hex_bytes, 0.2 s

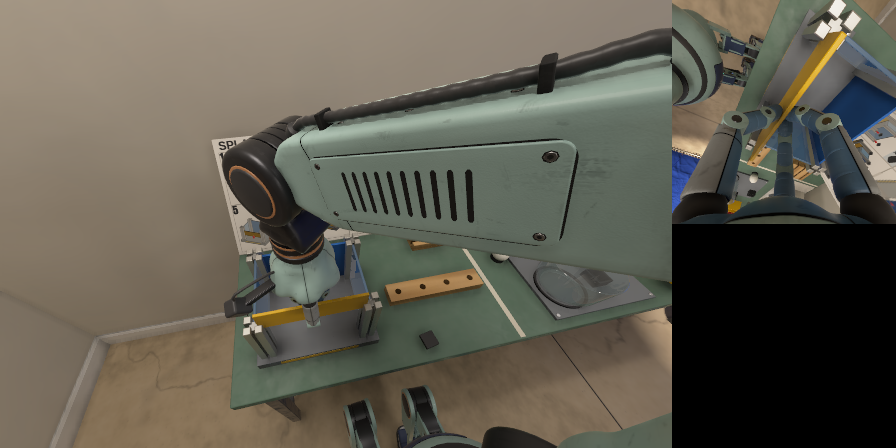R -39 384 173, 3 100 -3, -20 4 98, 1, tips 0 -10 146, 5 5 146, -6 5 145. Base. Head -12 48. Camera 574, 0 74 67, 100 0 0

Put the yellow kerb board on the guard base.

801804842800800800F15800800800800800800800800800800800800800800
